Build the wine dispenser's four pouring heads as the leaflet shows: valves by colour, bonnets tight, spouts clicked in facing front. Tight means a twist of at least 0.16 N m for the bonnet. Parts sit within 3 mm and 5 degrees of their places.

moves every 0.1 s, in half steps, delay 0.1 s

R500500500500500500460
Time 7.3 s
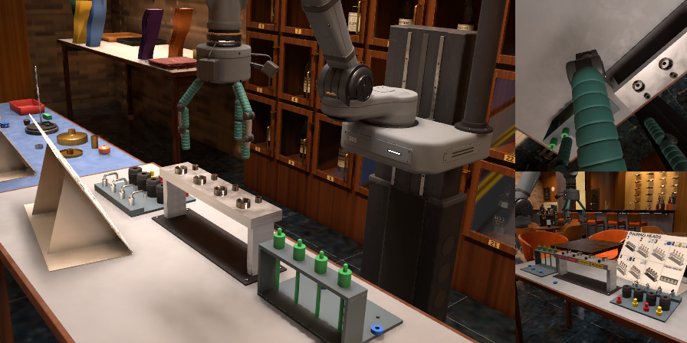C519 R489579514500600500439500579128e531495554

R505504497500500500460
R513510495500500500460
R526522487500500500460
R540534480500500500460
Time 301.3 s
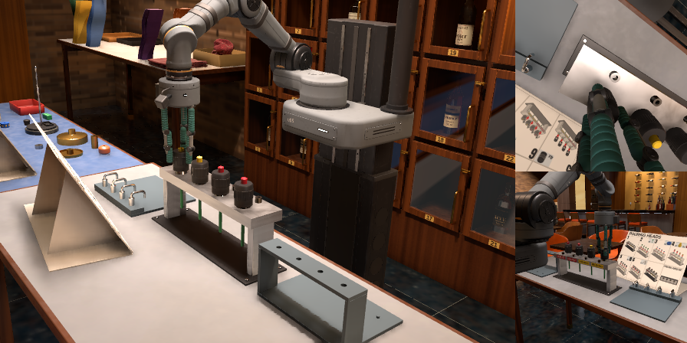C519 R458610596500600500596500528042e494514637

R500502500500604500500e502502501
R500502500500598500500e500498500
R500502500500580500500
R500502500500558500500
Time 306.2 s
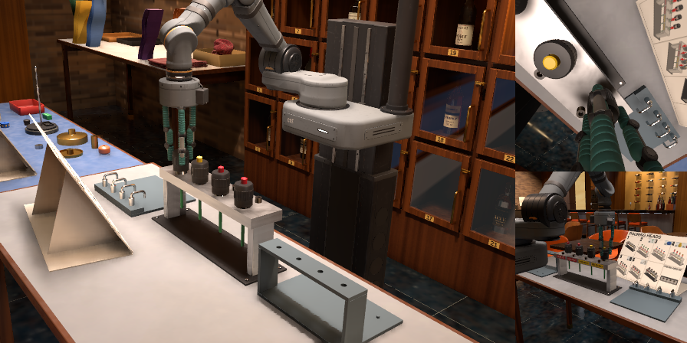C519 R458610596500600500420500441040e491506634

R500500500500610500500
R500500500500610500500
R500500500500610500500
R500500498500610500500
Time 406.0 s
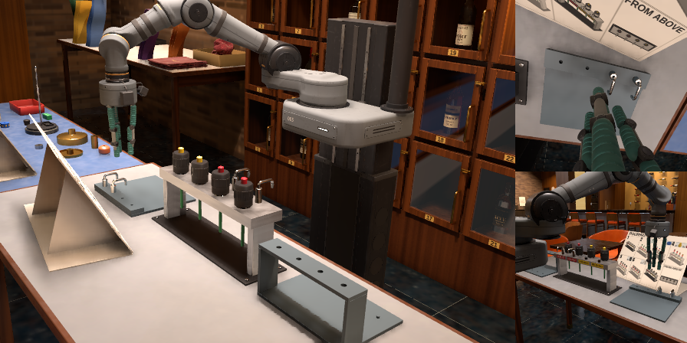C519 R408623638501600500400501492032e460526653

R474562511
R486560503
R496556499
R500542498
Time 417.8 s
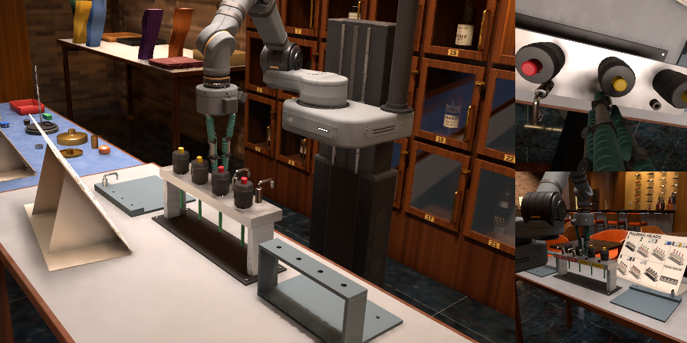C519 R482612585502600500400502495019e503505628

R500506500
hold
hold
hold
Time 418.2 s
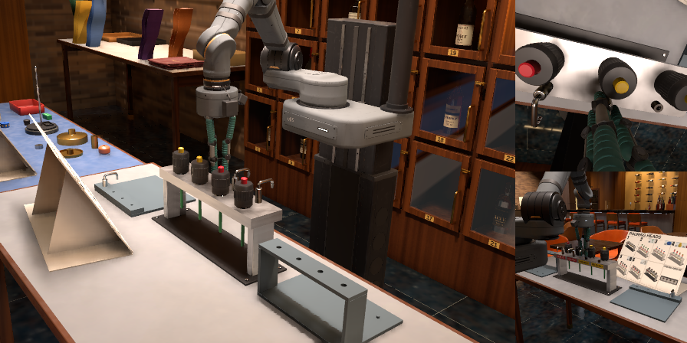C519 R482613584502600500400502495019e503505628

R500502500
R500506500
R500506500e502510501
R500506498
R500506498
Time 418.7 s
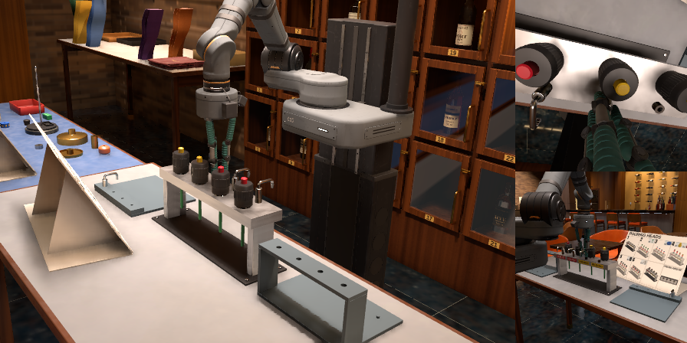C519 R482614584502600500400502495019e503506628

R500508498
R500510500
R500512500
hold
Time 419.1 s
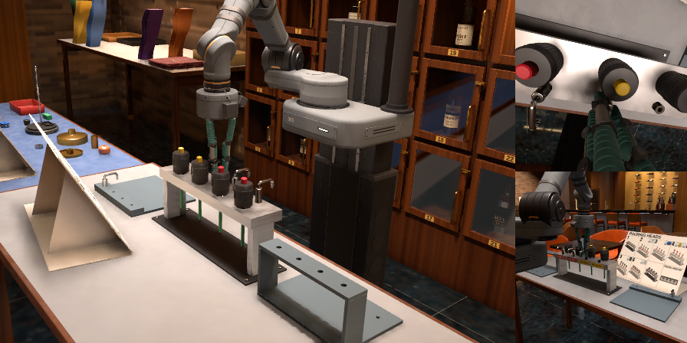C519 R482614584501600500400501495019e503507628

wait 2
R500508500
R500506500
R500502500
R500500500
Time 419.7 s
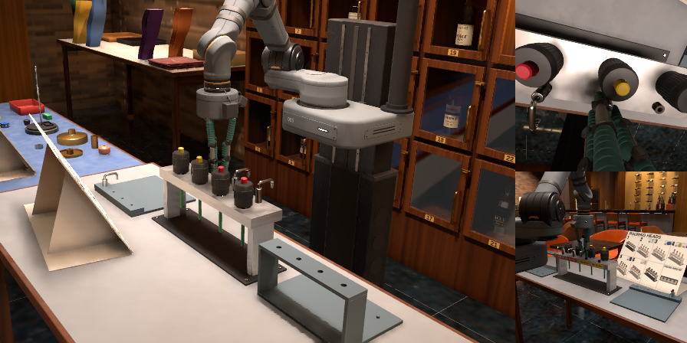C519 R482614584501600500400501495019e503507628

hold
R500498498
hold
hold
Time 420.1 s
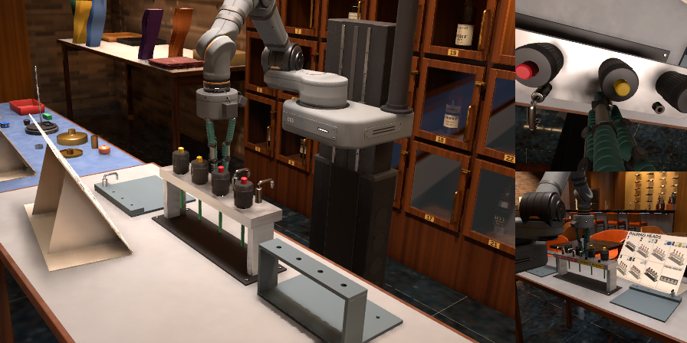C519 R482614584502600500400502495019e503507628

R500500498
R500502498500500500515
R500502498500500500508
hold
hold
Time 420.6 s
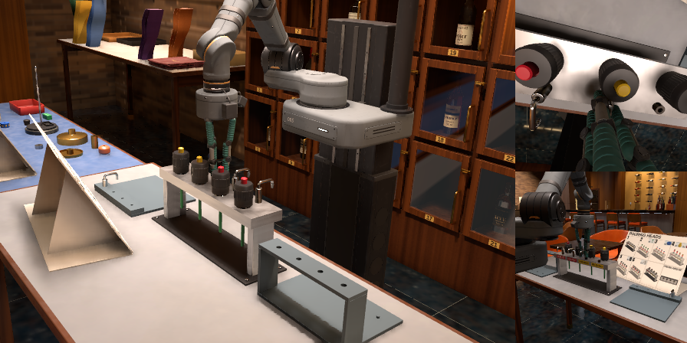C519 R482614584502600500400502495027e503507628

R500500502
hold
hold
R500490502
R500478502
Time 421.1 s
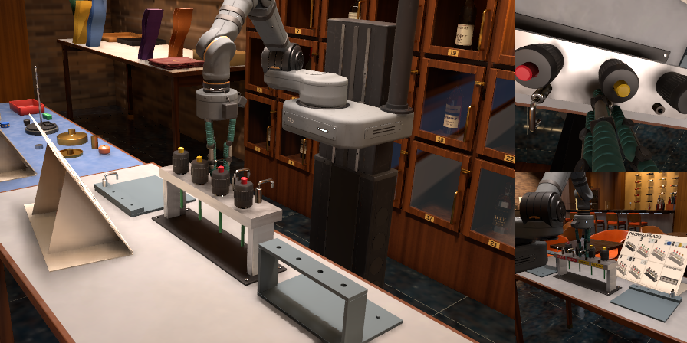C519 R482614584502600500400502495027e503506628

R502468501
R502462501
R500454500
R497448503500500500505
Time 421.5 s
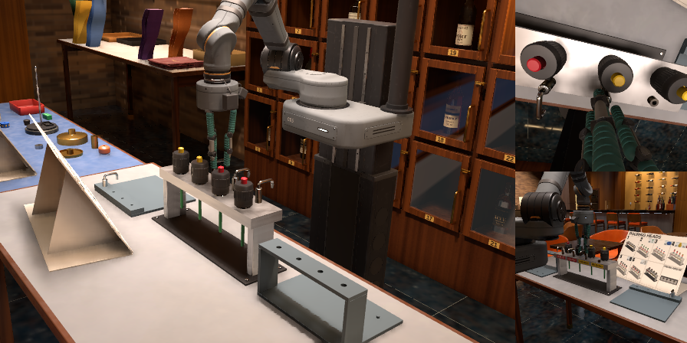C519 R483607585502600500400502495027e504504630

R486458518
R472472536
R454488557500498502500
R444498572500496502500
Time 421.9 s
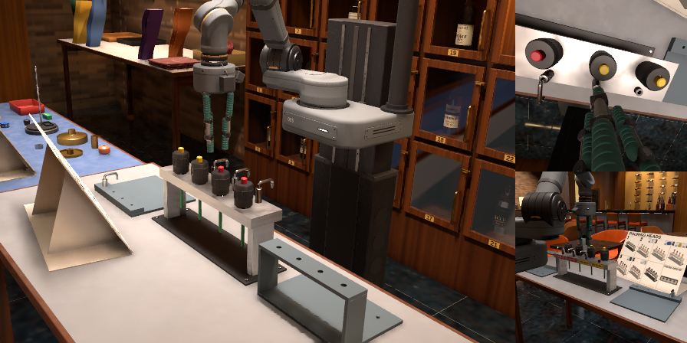C519 R480598588501600500400501495032e504499636

R439500579
R433500579500498502500
R425502572
R418506566e464516528
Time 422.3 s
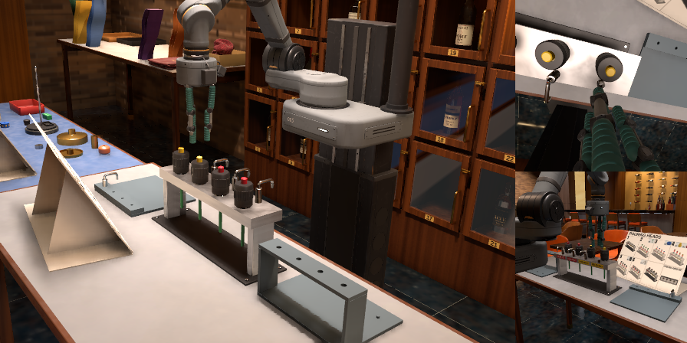C519 R466598605500600499400500493032e500498645

R414510559e458524521
R413514557
R411514555
R408516554
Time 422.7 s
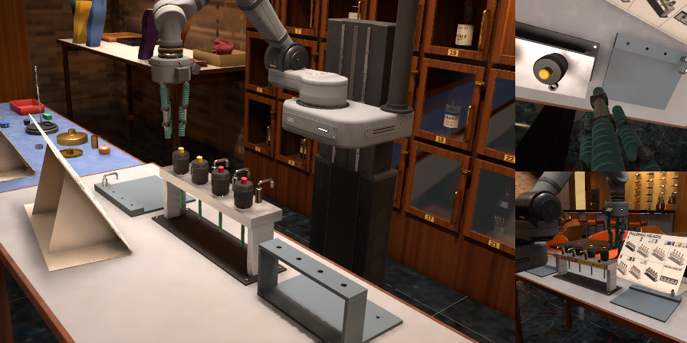C519 R448600619501600500400501492032e491502650

R411518555
R415520556
R420526553
R427532545
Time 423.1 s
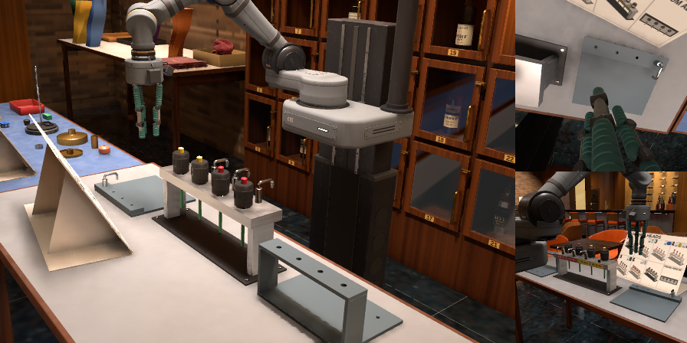C519 R428604631501600500400501492032e478508653

R430540540
R431542538e452552512
R436544539
R438546540
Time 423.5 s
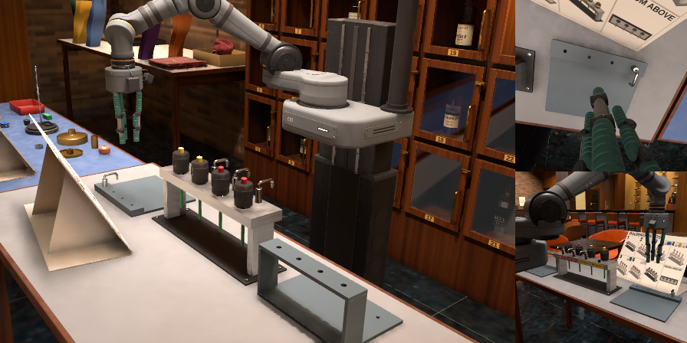C519 R411613642501600500400501492032e463521657

R437550538
R440552534
R453556526
R469562516
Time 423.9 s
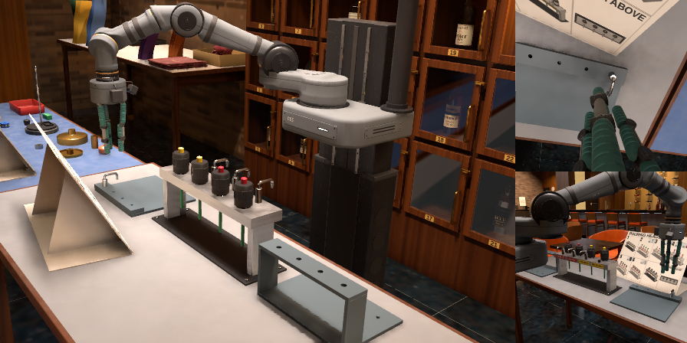C519 R400623650501600500400501492032e454531658

R483562506
R494556500
R499544496
R501532496
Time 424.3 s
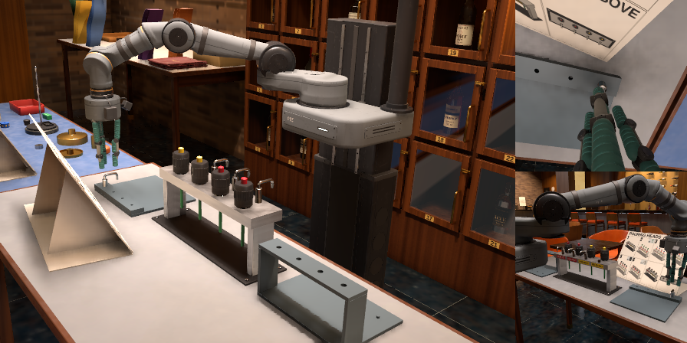C519 R395636652501600500400501492032e450541658

R501526498
R500522498
R500522498e500522502
R500522498e500524502
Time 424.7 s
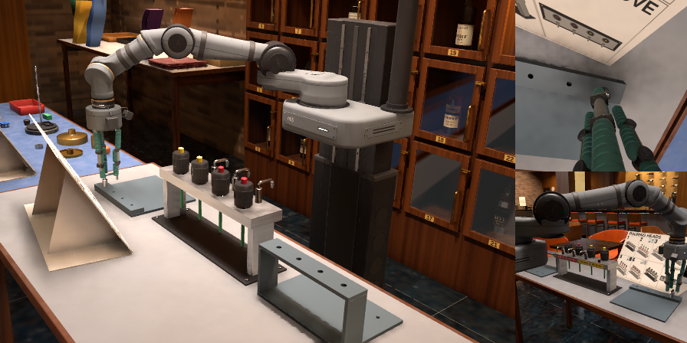C519 R395642652500600500400500492032e449546658

R498520500e498516500
R498520500
R500518498
R502516500
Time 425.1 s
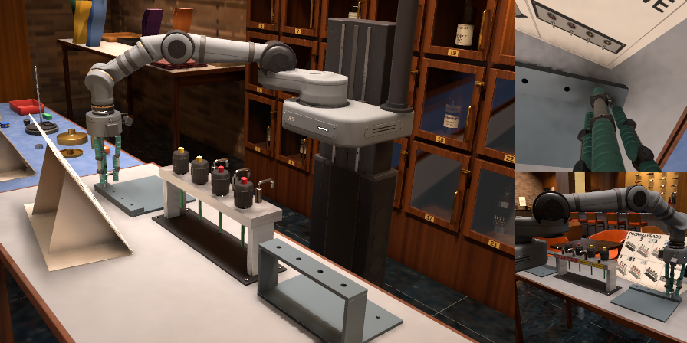C519 R395646651500600500400500492032e449549658

R500508500
hold
hold
R500500500500500500494
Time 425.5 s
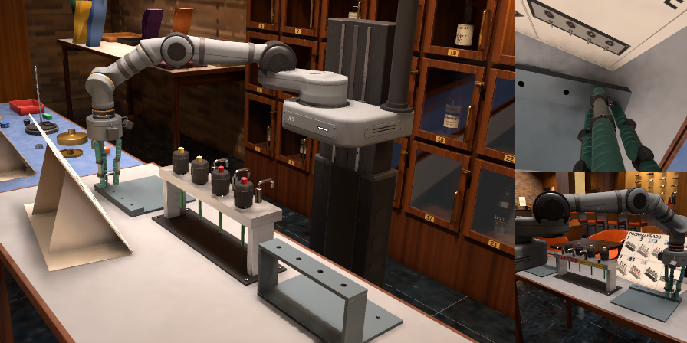C519 R395649651500600500400500492032e449550658

R500502500
hold
hold
R500500500500500500488
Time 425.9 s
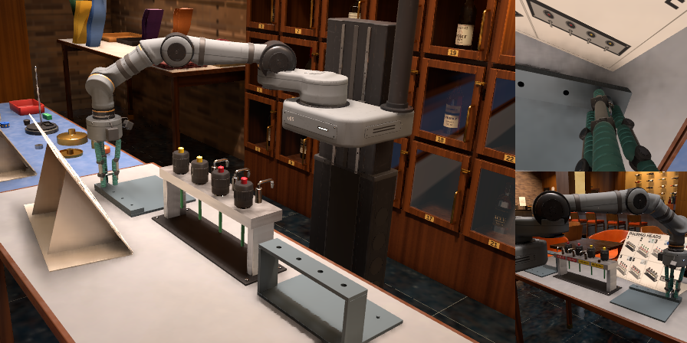C519 R395649651500600500400500492026e449550658

hold
hold
hold
R500500502
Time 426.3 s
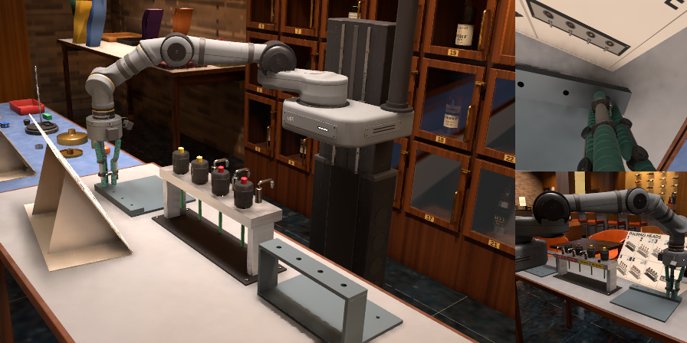C519 R395649651500600500400500492019e449550658

hold
R500500502500500500505
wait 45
R500494500
R500486500
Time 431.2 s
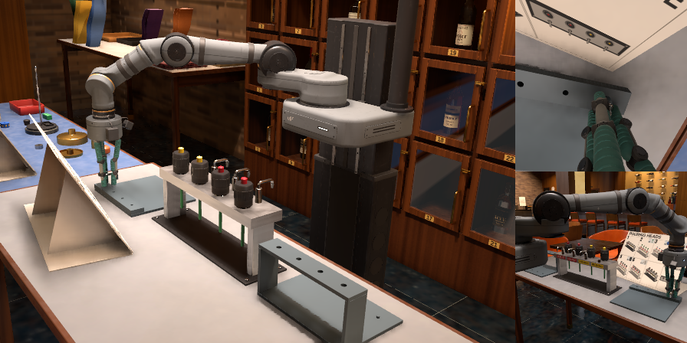C519 R395649651500600500400500492019e449550658

R502480500
R502476500
R500468500
R500458500
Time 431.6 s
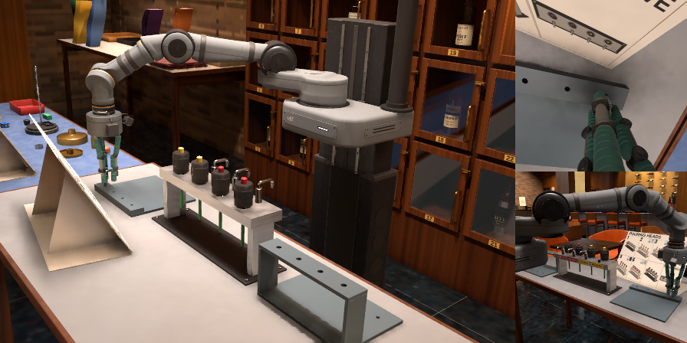C519 R396645652500600500400500492019e449547658

R505450497
R512442489
R530440478
R543440467
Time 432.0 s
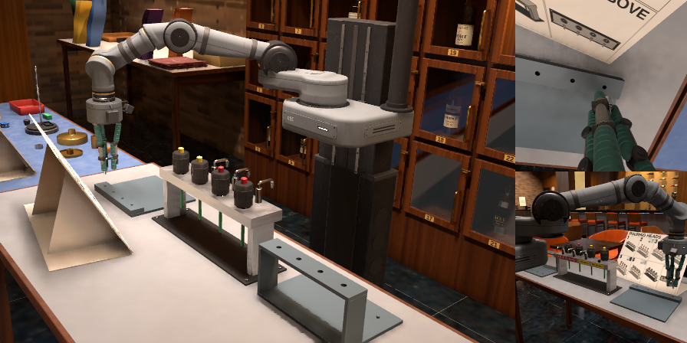C519 R397633650499600500400499492019e453536658

R553438458
R557438455e546444486
R559440454e548450486
R563444453
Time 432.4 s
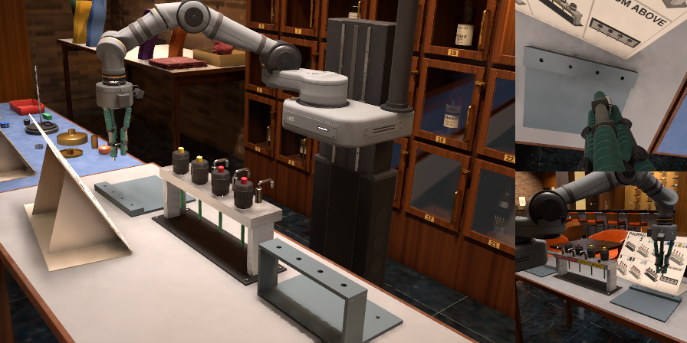C519 R407621642499600500400499492019e461525656

R569452454
R576456456
R581464461
R586468464
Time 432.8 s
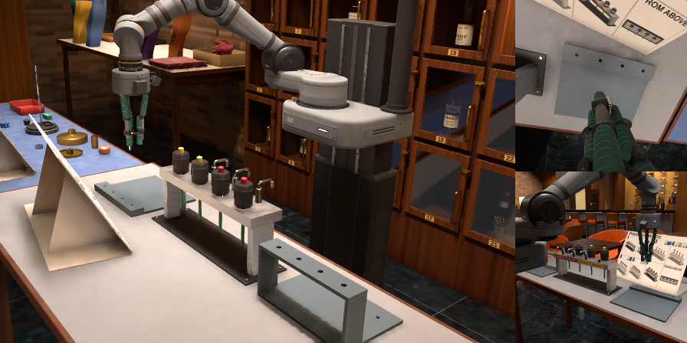C519 R424609631499600500400499492019e477511653

R586472466
R584474466
R583476463
R584478458
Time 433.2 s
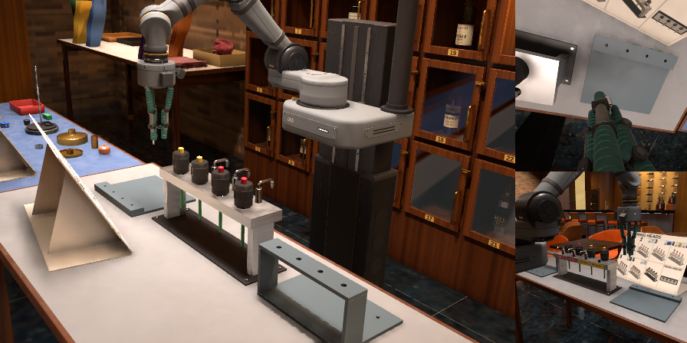C519 R441603625499600500400499492019e487504652

R581484453
R573490447e538492480
R562494443501502498500
R553496441501502498500
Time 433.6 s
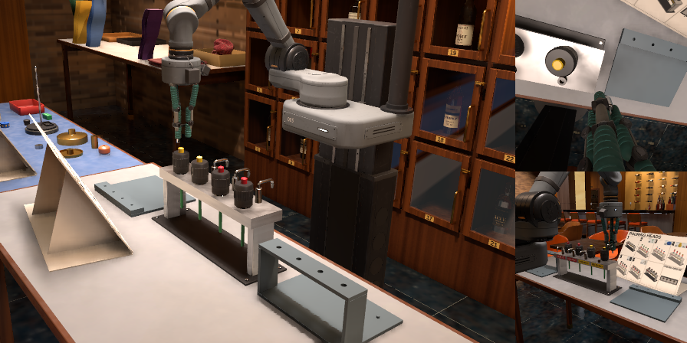C519 R460599613499600501400499493019e499499648

R541502450501502498500
R530504462
R518510475
R509518487
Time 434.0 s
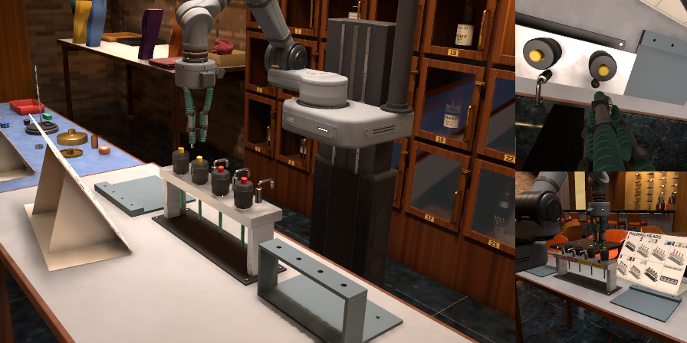C519 R467600604500600502400500494019e501499644

R505524495
R501524498
R500522500
R498522500
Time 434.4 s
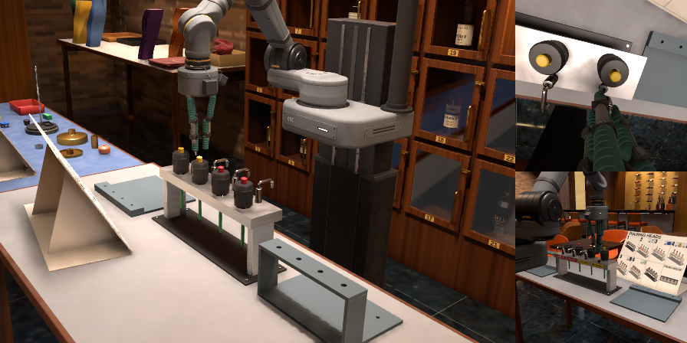C519 R469605602500600502400500494019e500501641

R498520500
R500514500
R500510500
R500506500
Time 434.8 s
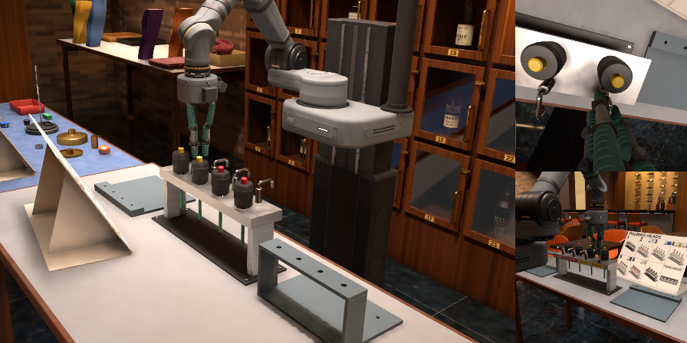C519 R469608602500600502400500494019e499502640

R500506500
R502506500
R502504500
hold
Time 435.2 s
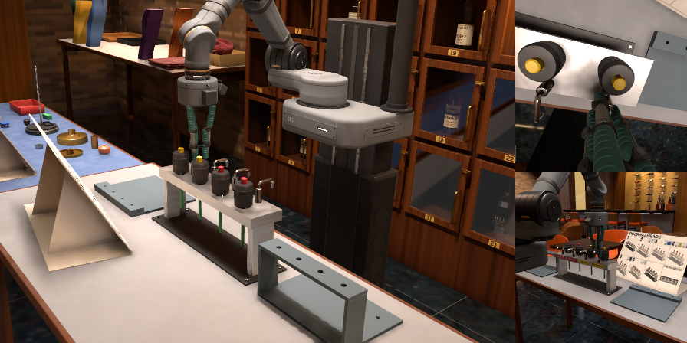C519 R469610602500600501400500494019e499503639

hold
R498500500
R498502500
R498504500
R500504500
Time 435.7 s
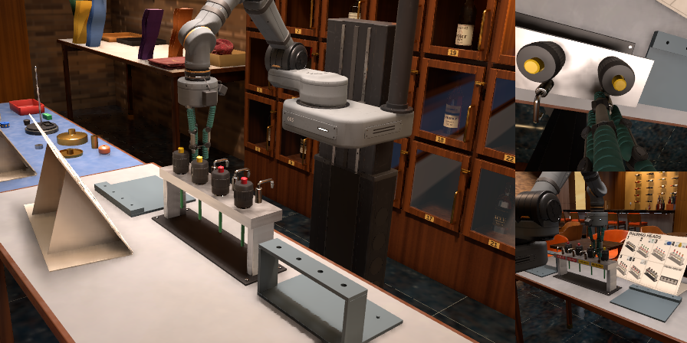C519 R469611602500600501400500494019e499503639

R500506500
R500506500
R498508500
R498508500
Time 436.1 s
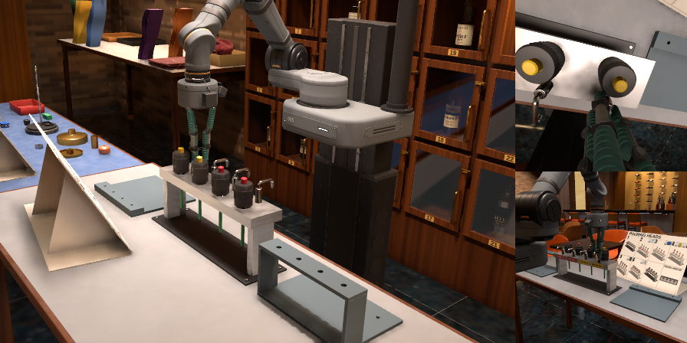C519 R469612602500600501400500494019e498504639

hold
hold
hold
R500502500
R500506500
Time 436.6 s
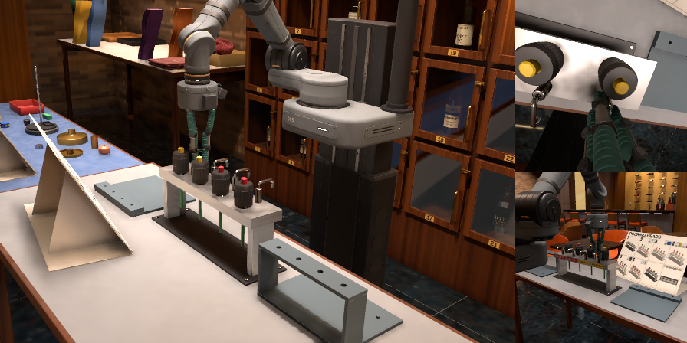C519 R469613602500600501400500494019e498504639

R500508500
R500506500
R500506500
R500510500
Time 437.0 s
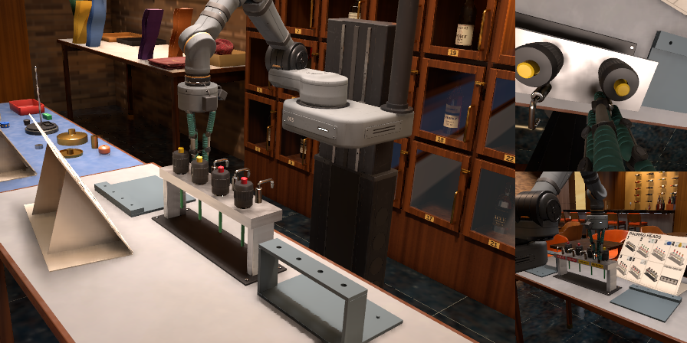C519 R469614602500600501400500494019e498505638

R500512500
R500514500
hold
R500514500501500498500
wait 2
R500510500
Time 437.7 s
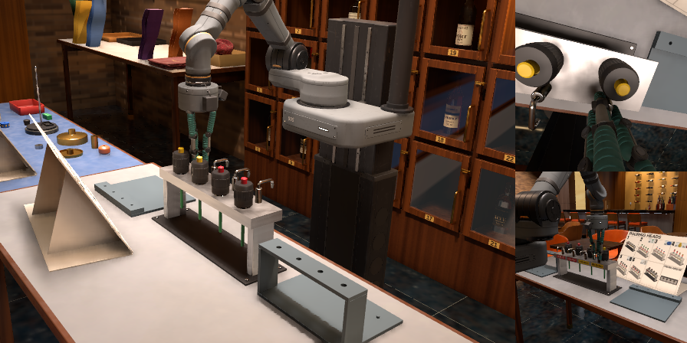C519 R469614602500600501400500494019e498505638

R500508500
R500504500
R500502500
R500500500
R500498498
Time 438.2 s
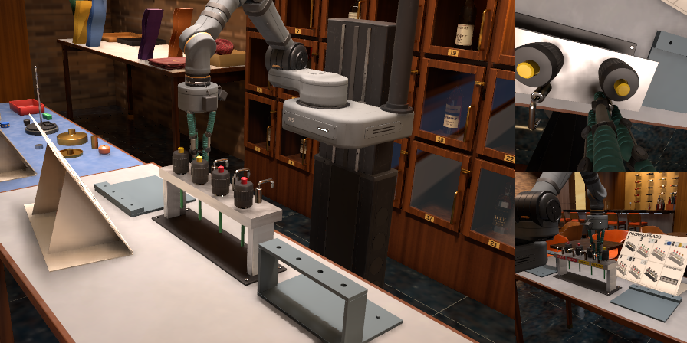C519 R469614602500600501400500494019e498505638

hold
hold
R500500498e505506503
R500502498500500500514
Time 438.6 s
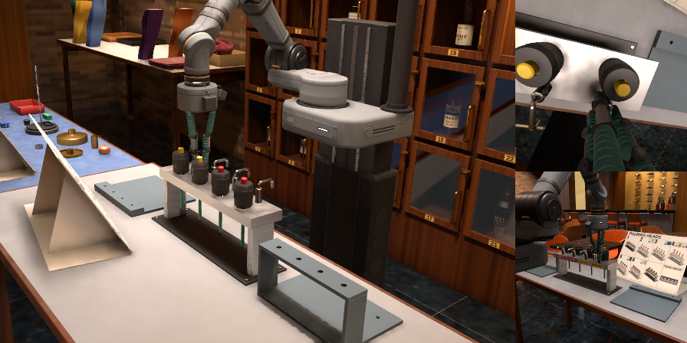C519 R469614602501600502400501494019e498505638

R500504498498500500508
hold
R500500500
hold
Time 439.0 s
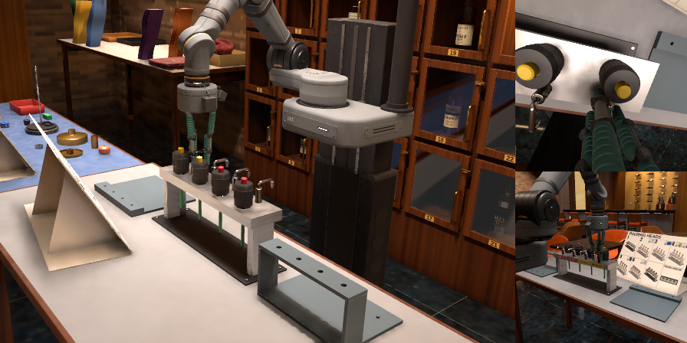C519 R469614602501600501400501494027e498506638

R500500502
hold
hold
hold
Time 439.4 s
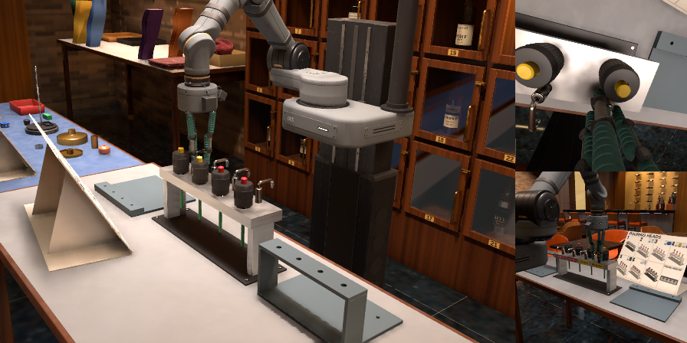C519 R469614602501600501400501494027e498506639

R500490502
R502482501
R502474501
R500468500
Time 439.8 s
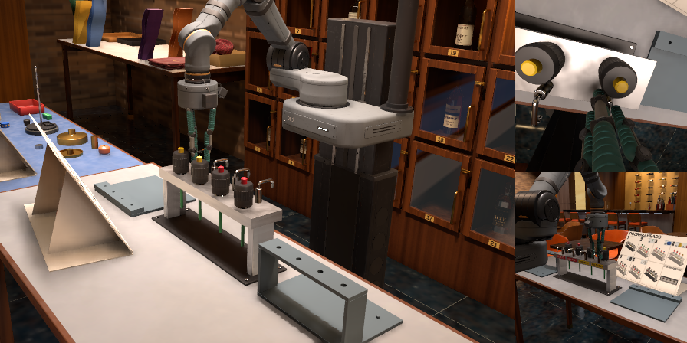C519 R469610602501600501400501494027e499504640

R498458500
R500450500
R500448500
R502448500502500500540
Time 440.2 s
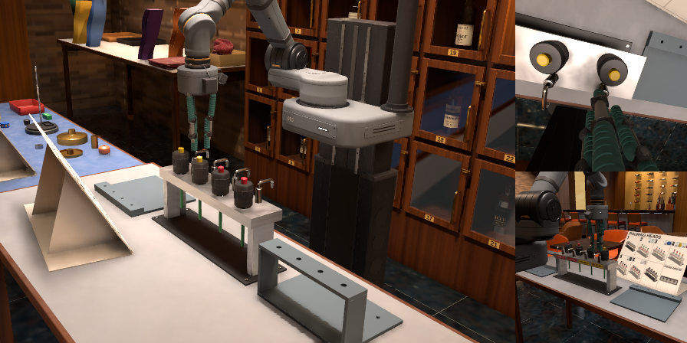C519 R469600602500600501400500494027e501499643

R502442501502500500540
R505438503502500500540
R505432505500500500540
R507430504500500500540
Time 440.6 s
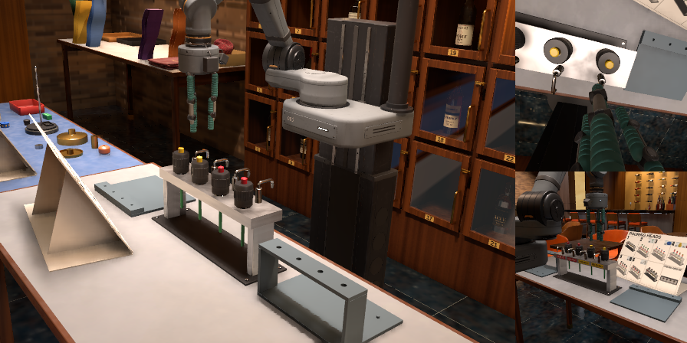C519 R470588603500600501400500494046e503496645

R505440505502500500539
R505450503
R502466501
R502478501
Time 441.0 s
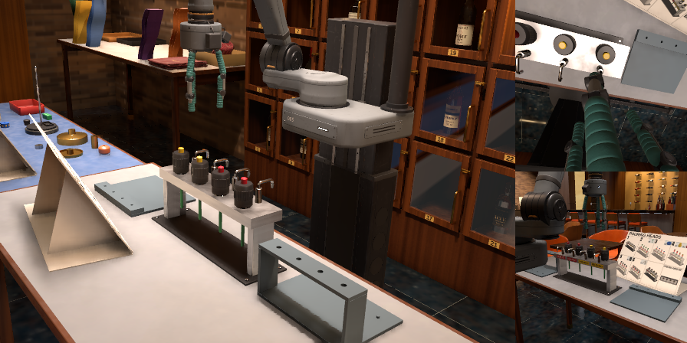C519 R471575604500600501400500494086e506491649

R502488501
hold
hold
hold
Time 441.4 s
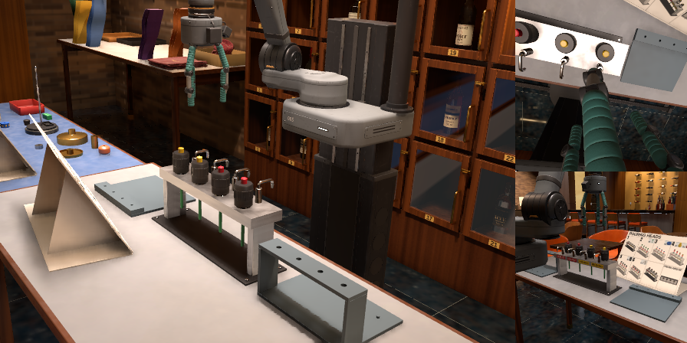C519 R471573604500600502400500494090e506491649

hold
hold
hold
hold
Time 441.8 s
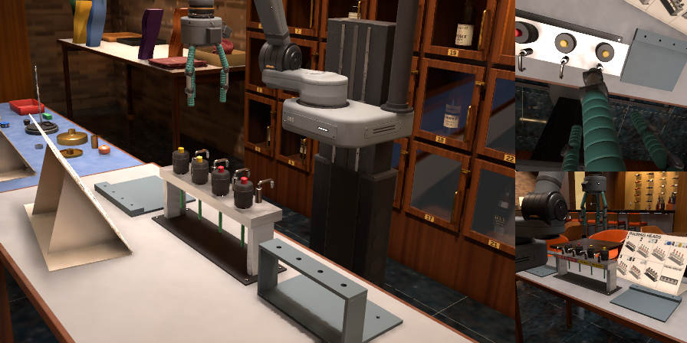C519 R471573604500600502400501494090e506491649

hold
hold
